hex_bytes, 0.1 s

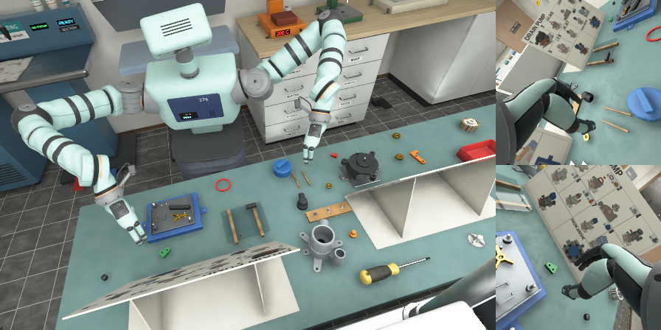R -347 629 352, -1 100 0, 58 1 -82, 42, tips 13 12 104, 18 67 105, 4 67 105. L 140 616 581, 0 100 0, 33 0 94, 26, tips 13 -11 105, 13 -63 105, 5 -36 62. Base. Camera 738, -6 74 67, 100 8 0

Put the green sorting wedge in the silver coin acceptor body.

84F84C8227F07F87C97CE80080080080080D80D8008008007898F682480D807852B767F37E37FE7F680F7FE800800800800800800
